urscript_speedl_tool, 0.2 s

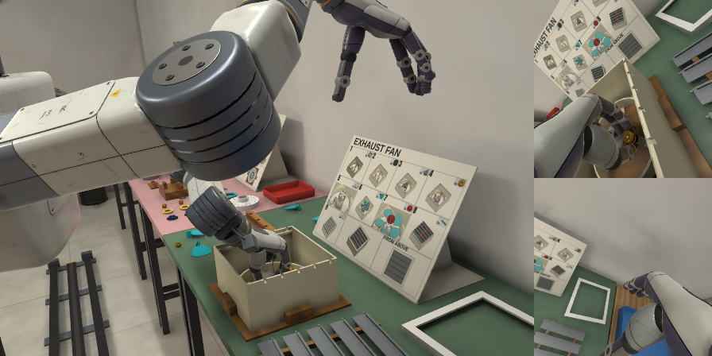R 154 86 676, 0 100 0, 98 0 17, 96, tips 15 -12 123, 21 106 124, 4 106 125, -13 107 122, -28 104 102. L -31 481 851, -1 99 14, -84 7 -53, 22, tips 15 -28 124, 24 -65 126, 6 -65 125, -10 -40 66, -21 -39 59. Base. Camera 1346, -2 29 96, 100 8 0

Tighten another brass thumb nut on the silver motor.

speedl(in_tool([0.000, 0.000, 0.000, 0.00, 0.00, 0.00]), a=5) # right
rq_move(0) # right
set_thumb([0.000, 0.000, 0.000]) # right
set_index([0.000, 0.000, 0.000]) # right
set_middle([0.000, 0.000, 0.000]) # right
set_ring([0.000, 0.000, 0.000]) # right
set_little([0.000, 0.000, 0.000]) # right
speedl(in_tool([0.000, 0.000, 0.000, 0.00, 0.00, 0.00]), a=5) # left
rq_move(197) # left
set_thumb([0.000, 0.000, 0.000]) # left
set_index([0.000, 0.000, 0.000]) # left
set_middle([0.000, 0.000, 0.000]) # left
set_ring([0.000, 0.000, 0.000]) # left
set_little([0.000, 0.000, 0.000]) # left
set_base([0.000, 0.000, 0.00])
